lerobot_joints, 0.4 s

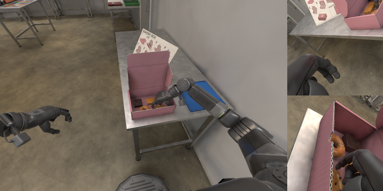R joints 38 42 -39 87 79 -69 -47, 482 -211 818, 0 0 -100, 35 94 0, 55, tips 15 -1 124, 15 94 125, 6 44 73, -9 39 64, -21 39 58. L joints 43 83 -50 128 73 -46 12, 387 270 952, 7 -5 -100, -81 57 -8, 41, tips 15 -19 125, 24 -75 125, 6 -75 126, -10 -40 66, -21 -40 59. Torso joints 312. Base. Head -12 46. Camera 83 -16 1402, 66 -14 -74, -21 -98 1
{"right_j1.pos": 37.8, "right_j2.pos": 41.8, "right_j3.pos": -38.8, "right_j4.pos": 87.1, "right_j5.pos": 79.0, "right_j6.pos": -68.8, "right_j7.pos": -47.3, "right_grip.pos": 58, "right_thumb_x.pos": 15.4, "right_thumb_y.pos": -1.3, "right_thumb_z.pos": 124.4, "right_index_x.pos": 15.4, "right_index_y.pos": 94.5, "right_index_z.pos": 125.3, "right_middle_x.pos": 6.4, "right_middle_y.pos": 43.9, "right_middle_z.pos": 73.3, "right_ring_x.pos": -9.4, "right_ring_y.pos": 39.3, "right_ring_z.pos": 64.0, "right_little_x.pos": -21.0, "right_little_y.pos": 38.7, "right_little_z.pos": 58.2, "left_j1.pos": 42.9, "left_j2.pos": 82.6, "left_j3.pos": -49.9, "left_j4.pos": 128.3, "left_j5.pos": 72.6, "left_j6.pos": -45.7, "left_j7.pos": 12.1, "left_grip.pos": 43, "left_thumb_x.pos": 14.7, "left_thumb_y.pos": -19.1, "left_thumb_z.pos": 124.7, "left_index_x.pos": 23.8, "left_index_y.pos": -75.4, "left_index_z.pos": 125.4, "left_middle_x.pos": 5.9, "left_middle_y.pos": -75.0, "left_middle_z.pos": 125.6, "left_ring_x.pos": -9.9, "left_ring_y.pos": -40.3, "left_ring_z.pos": 66.0, "left_little_x.pos": -21.2, "left_little_y.pos": -39.6, "left_little_z.pos": 59.1, "t1.pos": 311.8, "forward.pos": 0.0, "left.pos": 0.0, "turn_left.pos": 0.0, "pan.pos": -12.0, "tilt.pos": 46.1}

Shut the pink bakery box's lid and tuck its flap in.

{"right_j1.pos": 42.9, "right_j2.pos": 44.2, "right_j3.pos": -37.0, "right_j4.pos": 93.1, "right_j5.pos": 80.9, "right_j6.pos": -75.2, "right_j7.pos": -40.1, "right_grip.pos": 58, "right_thumb_x.pos": 15.4, "right_thumb_y.pos": -1.5, "right_thumb_z.pos": 124.4, "right_index_x.pos": 15.3, "right_index_y.pos": 94.3, "right_index_z.pos": 126.0, "right_middle_x.pos": 6.4, "right_middle_y.pos": 43.5, "right_middle_z.pos": 74.6, "right_ring_x.pos": -9.7, "right_ring_y.pos": 40.3, "right_ring_z.pos": 65.7, "right_little_x.pos": -20.6, "right_little_y.pos": 38.9, "right_little_z.pos": 58.6, "left_j1.pos": 42.9, "left_j2.pos": 82.6, "left_j3.pos": -49.9, "left_j4.pos": 128.3, "left_j5.pos": 72.6, "left_j6.pos": -45.7, "left_j7.pos": 12.1, "left_grip.pos": 43, "left_thumb_x.pos": 14.8, "left_thumb_y.pos": -18.9, "left_thumb_z.pos": 124.7, "left_index_x.pos": 23.8, "left_index_y.pos": -75.5, "left_index_z.pos": 126.1, "left_middle_x.pos": 5.8, "left_middle_y.pos": -75.0, "left_middle_z.pos": 125.6, "left_ring_x.pos": -9.9, "left_ring_y.pos": -40.3, "left_ring_z.pos": 66.0, "left_little_x.pos": -21.7, "left_little_y.pos": -39.5, "left_little_z.pos": 58.5, "t1.pos": 311.8, "forward.pos": -0.1, "left.pos": -0.1, "turn_left.pos": 0.0, "pan.pos": -12.0, "tilt.pos": 46.1}
